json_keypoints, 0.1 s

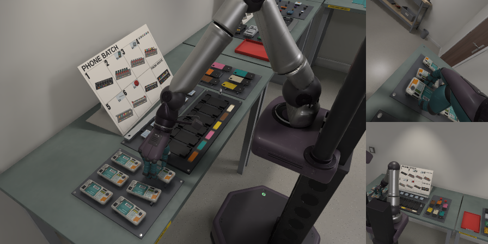R 358 387 40, 0 0 -100, 0 100 0, 39, tips 15 20 125, 23 74 125, 7 73 125, -10 43 56, -22 42 51. Camera 5 819 737, 39 -64 -67, -85 -52 0
{"arm": {"points": [358.7, 387.0, 159.6, 358.4, 357.8, 39.6, 358.3, 416.6, 39.6], "thumb": [15.3, 19.8, 124.5], "index": [23.2, 73.7, 125.5], "middle": [6.7, 73.3, 125.0], "ring": [-10.5, 43.1, 56.2], "little": [-22.1, 41.7, 51.2]}}

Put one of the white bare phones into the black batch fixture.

{"arm": {"points": [359.8, 380.0, 182.7, 359.6, 358.4, 62.7, 359.6, 401.9, 62.8], "thumb": [16.4, 38.9, 120.4], "index": [22.5, 65.7, 124.3], "middle": [6.4, 64.6, 122.2], "ring": [-10.7, 43.2, 56.7], "little": [-21.6, 41.3, 52.0]}}
